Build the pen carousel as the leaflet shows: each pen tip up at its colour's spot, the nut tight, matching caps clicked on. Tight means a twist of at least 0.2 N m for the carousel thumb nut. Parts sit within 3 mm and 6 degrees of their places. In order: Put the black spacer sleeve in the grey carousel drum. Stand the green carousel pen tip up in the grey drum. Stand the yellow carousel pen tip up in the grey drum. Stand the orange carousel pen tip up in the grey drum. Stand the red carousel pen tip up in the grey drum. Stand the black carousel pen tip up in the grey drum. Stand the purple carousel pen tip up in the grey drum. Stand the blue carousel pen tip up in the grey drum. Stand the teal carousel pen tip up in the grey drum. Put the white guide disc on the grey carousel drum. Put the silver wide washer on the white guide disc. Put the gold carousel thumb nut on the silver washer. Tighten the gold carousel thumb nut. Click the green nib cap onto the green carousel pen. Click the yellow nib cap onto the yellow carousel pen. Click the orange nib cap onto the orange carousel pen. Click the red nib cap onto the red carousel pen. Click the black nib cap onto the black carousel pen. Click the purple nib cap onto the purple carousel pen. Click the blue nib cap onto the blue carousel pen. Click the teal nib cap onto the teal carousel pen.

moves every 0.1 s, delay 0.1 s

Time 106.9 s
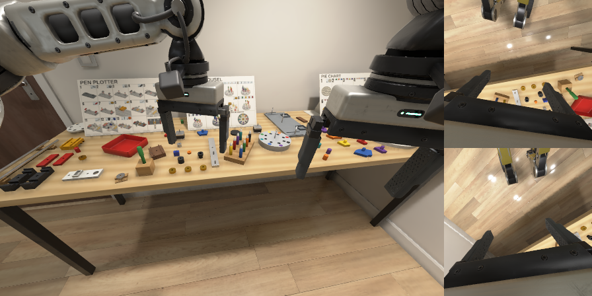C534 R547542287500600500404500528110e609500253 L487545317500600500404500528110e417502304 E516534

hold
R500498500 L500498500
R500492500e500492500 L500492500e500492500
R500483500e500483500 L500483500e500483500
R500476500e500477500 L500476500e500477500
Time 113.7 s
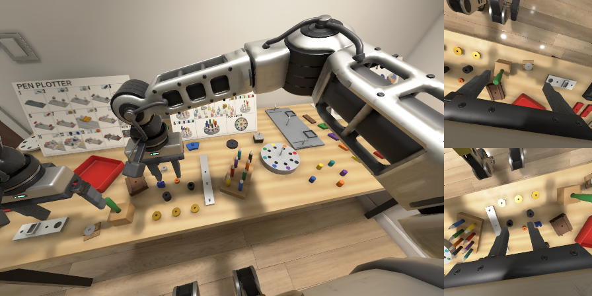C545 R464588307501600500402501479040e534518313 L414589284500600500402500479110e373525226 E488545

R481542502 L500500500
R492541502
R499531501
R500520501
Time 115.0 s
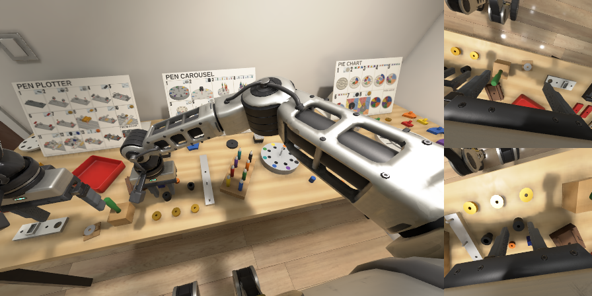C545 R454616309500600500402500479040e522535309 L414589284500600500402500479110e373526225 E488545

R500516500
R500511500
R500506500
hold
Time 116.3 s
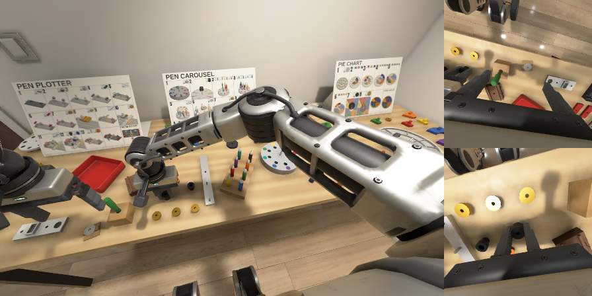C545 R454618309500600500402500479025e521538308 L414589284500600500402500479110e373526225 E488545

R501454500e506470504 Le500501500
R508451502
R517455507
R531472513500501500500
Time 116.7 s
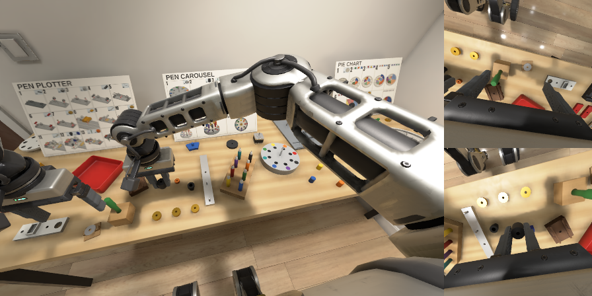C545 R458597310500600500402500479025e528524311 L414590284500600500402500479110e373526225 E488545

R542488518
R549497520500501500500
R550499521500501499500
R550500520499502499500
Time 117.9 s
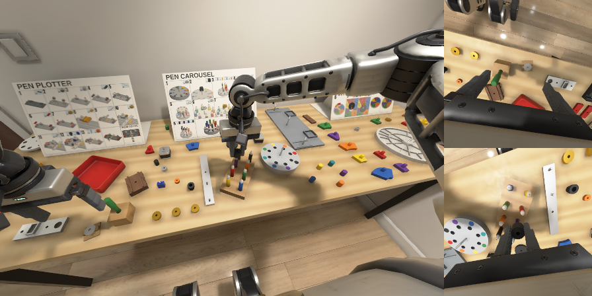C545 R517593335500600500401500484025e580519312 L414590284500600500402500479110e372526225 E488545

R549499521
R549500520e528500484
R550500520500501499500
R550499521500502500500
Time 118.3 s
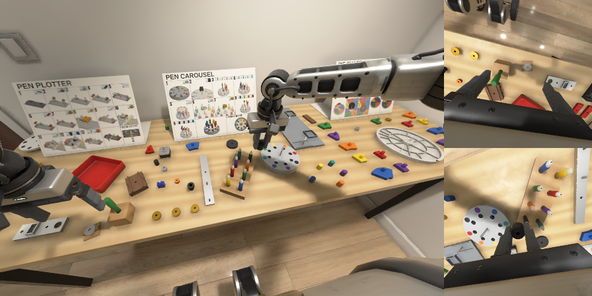C545 R538593344500600500401500486025e594520305 L414589284500600500402500479110e372526225 E488545

R549500521
R545504518501501499500
R538509515501501499500
R524513510
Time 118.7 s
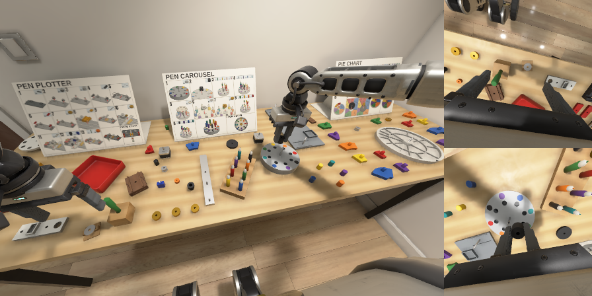C545 R558594352500600500401500488025e603522299 L414589284500600500402500479110e372526225 E488545

R510514505
R502509501
hold
hold
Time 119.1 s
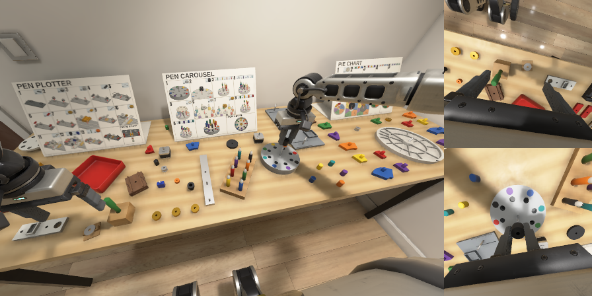C545 R562598354500600500401500488025e605524298 L414589284500600500402500479110e372526225 E488545

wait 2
R500503498
R500506495
R500508496
R500509498
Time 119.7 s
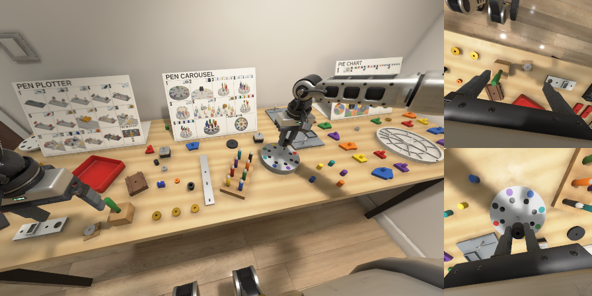C545 R562599353500600500401500488025e605525298 L414589284500600500402500479110e372526225 E488545

R500512500
R500515500e496503504
R500520500e496505504
R500524500e495508505
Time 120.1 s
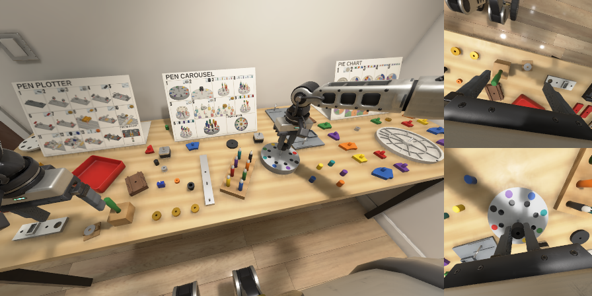C545 R562604352500600500401500488025e604526298 L414589284500600500402500479110e372526225 E488545

R500521500e496508504
R500515500e497506503
R500507500e499503501
Re499501501
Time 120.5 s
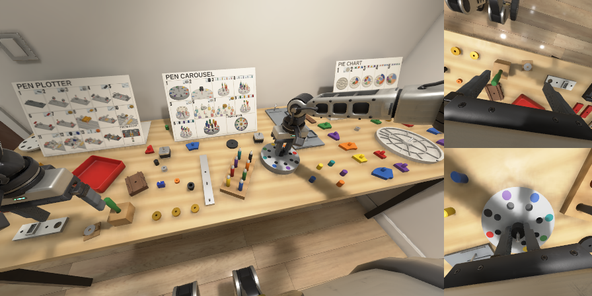C545 R562613352500600500401500488025e603529300 L414590284500600500402500479110e372526225 E488545

R500500500
hold
R500500500500500500510
hold
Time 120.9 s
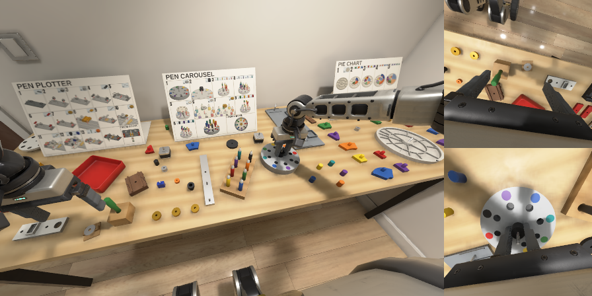C545 R562614352500600500401500488035e603529300 L414589284500600500402500479110e372526225 E488545

hold
hold
R500498500
R500488500
R499475499
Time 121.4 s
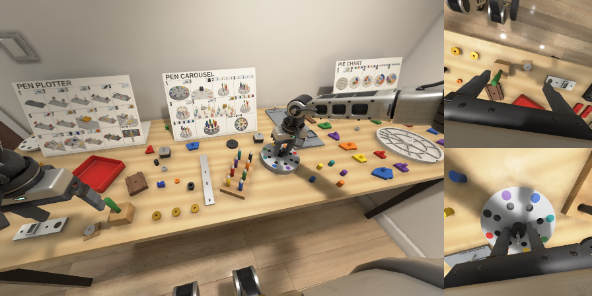C545 R562613352500600500401500488035e603529300 L414589284500600500402500479110e372526225 E488545

R497462498
R491456494
R477467485
R462484475e494489504
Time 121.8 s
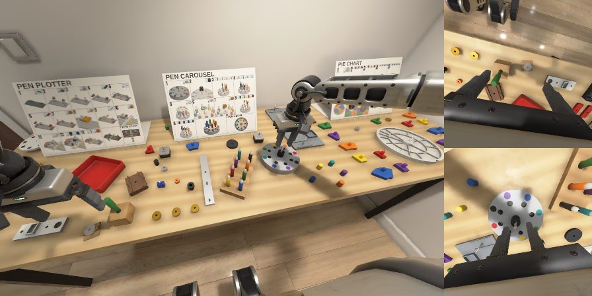C545 R559597350500600501401500489035e605524298 L414589284500600500402500479110e372526225 E488545

R454495470499500500500e488491509
R453497469499500500495e484493512
R453497468e480494514
R454497469e477494515
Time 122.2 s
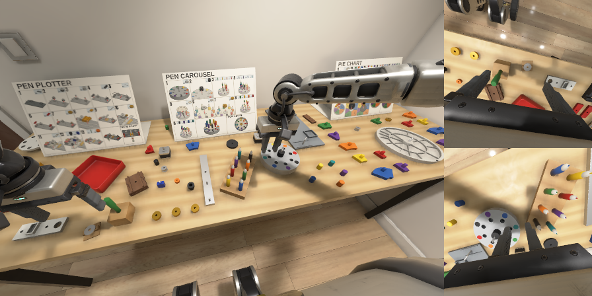C545 R540594338500600500401501489030e601521301 L414589284500600500402500479110e372526225 E488545

R456499471e476495515
R461501474
R475508483
R488513492
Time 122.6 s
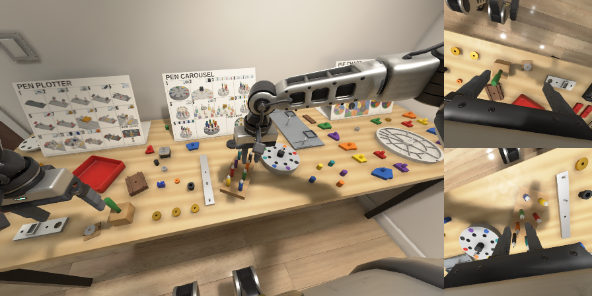C545 R523594326501600500401501488030e591519307 L414590284500600500402500479110e373526225 E488545

R497510497
hold
hold
hold
hold
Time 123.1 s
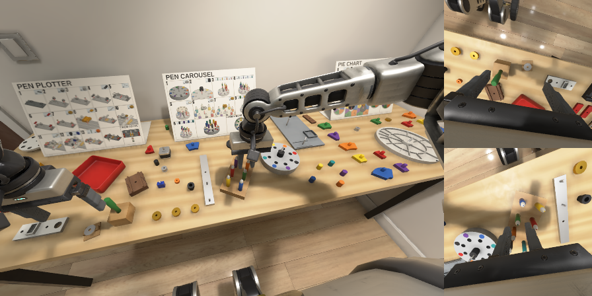C545 R521598325500600500401500488030e588520309 L414590284500600500402500479110e372526225 E488545

R500509500
R501519500
R501527500
R501527500
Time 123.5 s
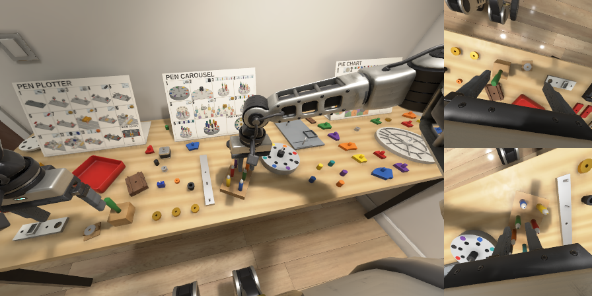C545 R522603325500600500401500488030e588522309 L414590284500600500402500479110e372526225 E488545

R500522500
R500515500
R500507500
hold
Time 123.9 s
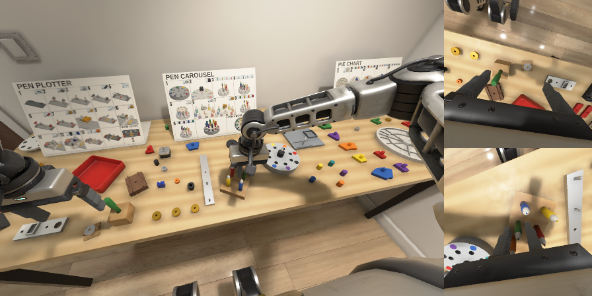C545 R522611325500600500401500488030e586527310 L414590284500600500402500479110e372526225 E488545

hold
R500500500500500500470
hold
hold
hold
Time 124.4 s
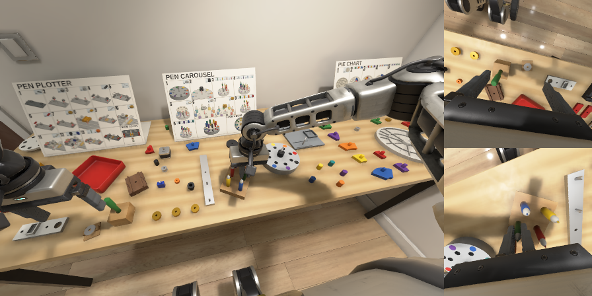C545 R522611325500600500401500488012e586527310 L414590284500600500402500479110e372526225 E488545

R500498500
R500489500
R500477500
R500464500e506479495
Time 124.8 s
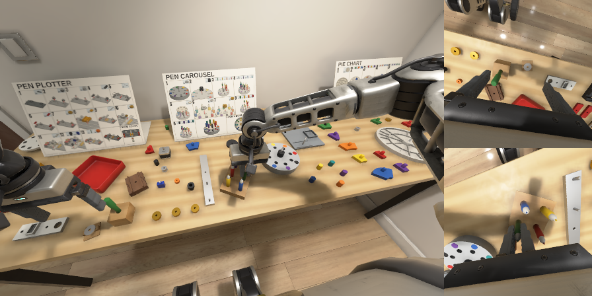C545 R522608325500600500401500488012e586526310 L414590284500600500402500479110e372526225 E488545

R501456501
R505454506
R511459513
R522475524
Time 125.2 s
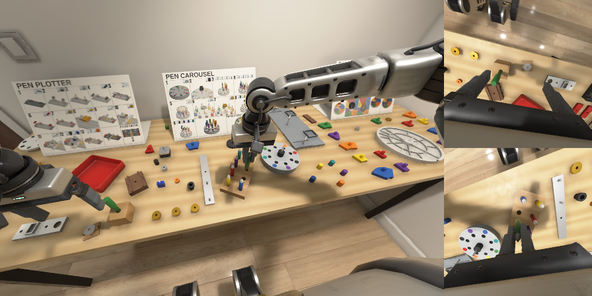C545 R523589327500600500401500488012e590517307 L414589284500600500402500479110e373526225 E488545

R530491533
R535500539
R535501539e509503495
R535500539e507502496
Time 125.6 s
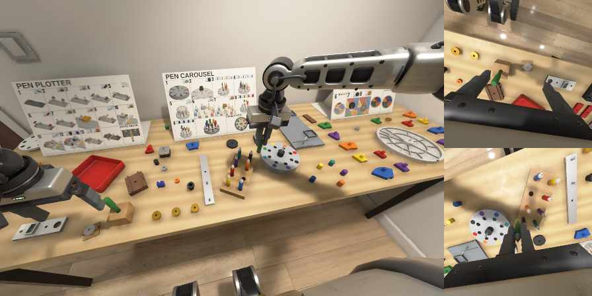C545 R536585341500600499401500488012e596517304 L414589284500600500402500479110e372526225 E488545

R534501538e503504499
R532510535e500506501
R527519530e498511503
R516530518e497514504
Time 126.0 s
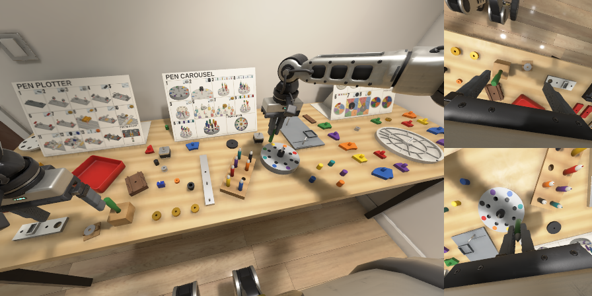C545 R550588356500600499401500488012e597519303 L414589284500600500402500479110e372526225 E488545

R505536506e496515505
R500531501e497512503
R499521500e498509502
R500510500e498502501
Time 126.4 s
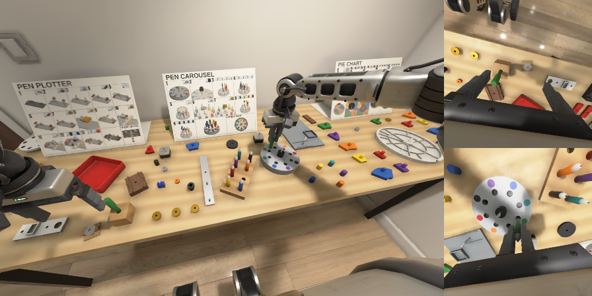C545 R552601359500600500401500488012e596525305 L414590284500600500402500479110e372526225 E488545

Le500499500
Re501500499
hold
R500501499
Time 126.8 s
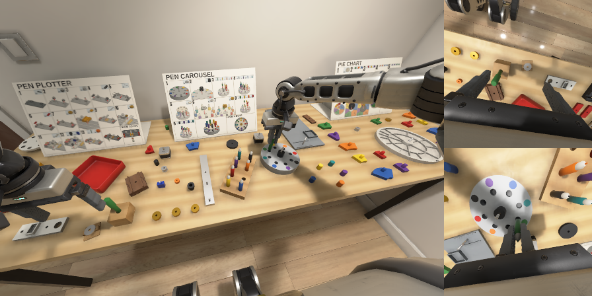C545 R552602359500600500401500488012e595525305 L414589284500600500402500479110e372526225 E488545

hold
hold
hold
R500504500
R500508499
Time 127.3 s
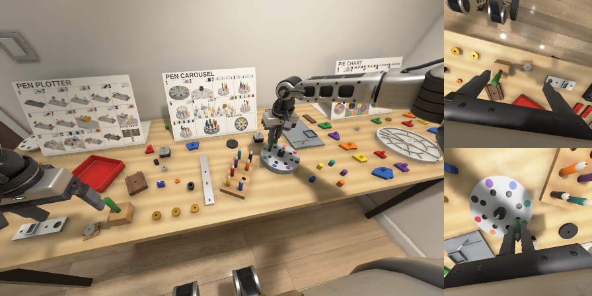C545 R552602359500600500401500488012e595525305 L414589284500600500402500479110e372526225 E488545

R500510499
R500510500
R500511500
R500510500
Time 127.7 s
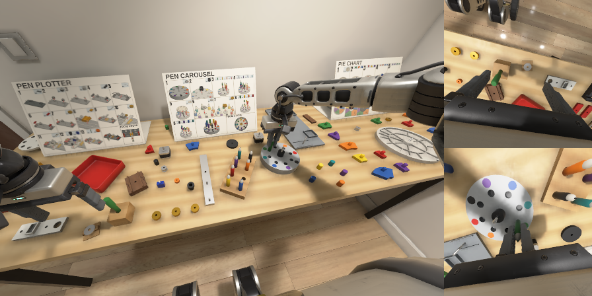C545 R552607359500600500401500488012e595527306 L414589284500600500402500479110e372526225 E488545

R500506500
hold
hold
R500500500500500500510
R500500500500500500509
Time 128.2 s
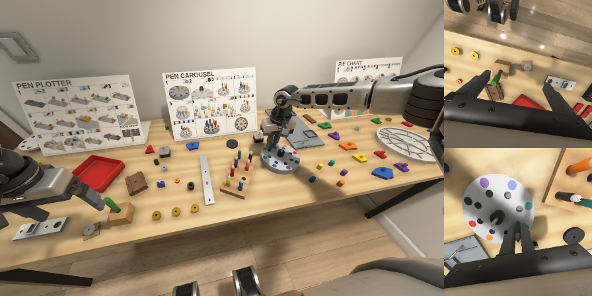C545 R552609359500600500401500488012e594528306 L414589284500600500402500479110e372526225 E488545

hold
hold
R500498500
R500488500
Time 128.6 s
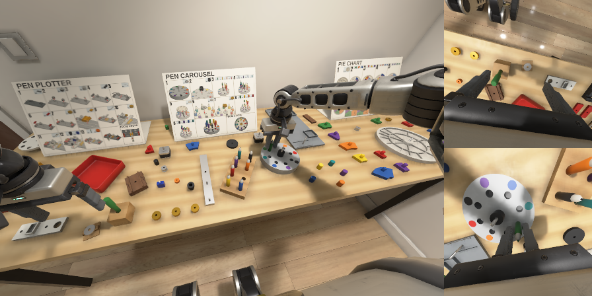C545 R552609359500600500401500488021e594528306 L414589284500600500402500479110e372526225 E488545

R499477499
R495466496
R488462490
R476473479
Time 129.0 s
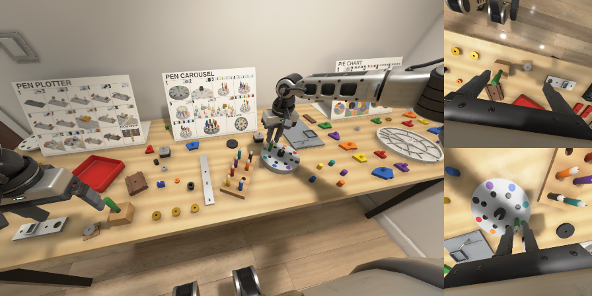C545 R551598358500600500401500488021e596525305 L414589284500600500402500479110e372526225 E488545

R465490469
R460499464e492492504
R459499464500500500508
R459499463
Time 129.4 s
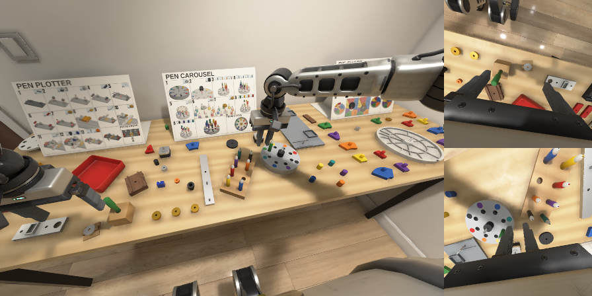C545 R536593344500600500401500488021e595521305 L414589284500600500402500479110e372526225 E488545

R459500463
R459499464
R460499464e474494511
R463502466e472496511
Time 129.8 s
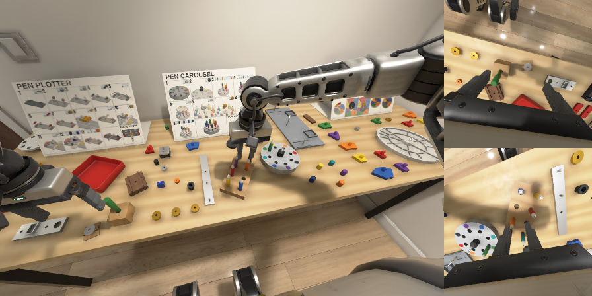C545 R519593329501600501401501488029e587519309 L414589284500600500402500479110e372526225 E488545

R468505471e475498509
R479509481
R490512491
R497509498
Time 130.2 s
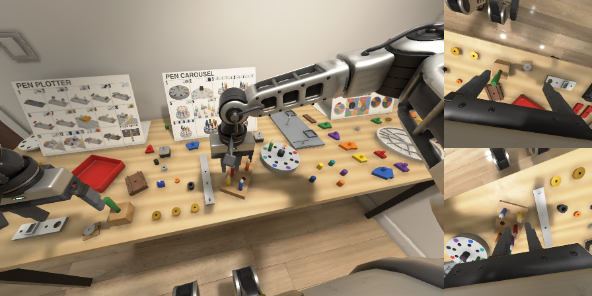C545 R507596318501600500401501489029e575518313 L414589284500600500402500479110e373526225 E488545

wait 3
R500500500
hold
hold
R500510500
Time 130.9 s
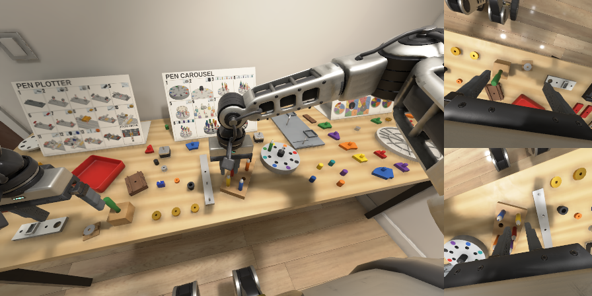C545 R507597318500600500401500488029e575519313 L414589284500600500402500479110e372526225 E488545

R500520500
R500526500
R500526500
R500522500
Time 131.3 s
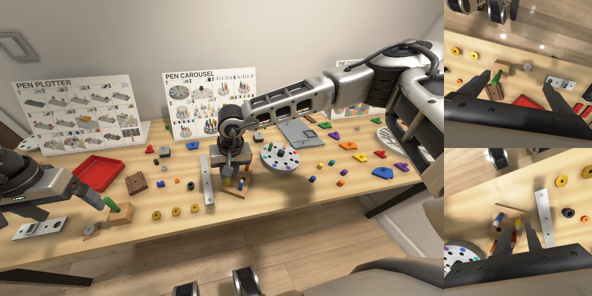C545 R507605318501600500401501488029e574522314 L414589284500600500402500479110e372526225 E488545

R500515500
R500507500
hold
R500500500
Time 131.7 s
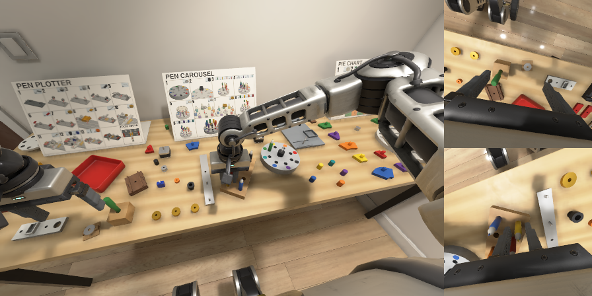C545 R507611318500600500401500488029e573526315 L414589284500600500402500479110e372526225 E488545

R500500500500500500471
hold
hold
hold
R500498500
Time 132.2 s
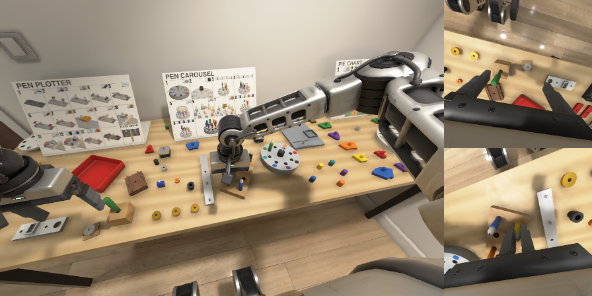C545 R507611318500600500401500488012e573526315 L414589284500600500402500479110e372526225 E488545

R500488500
R500476500
R500462500
R501453501e509472494
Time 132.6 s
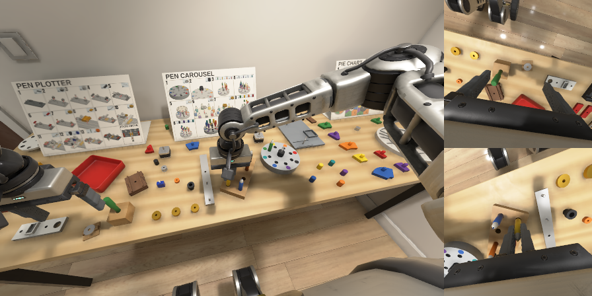C545 R507604318500600500401500488012e574524314 L414589284500600500402500479110e372526225 E488545

R505451504500501500500
R511455510
R524472521499502500500
R536490531499504500500
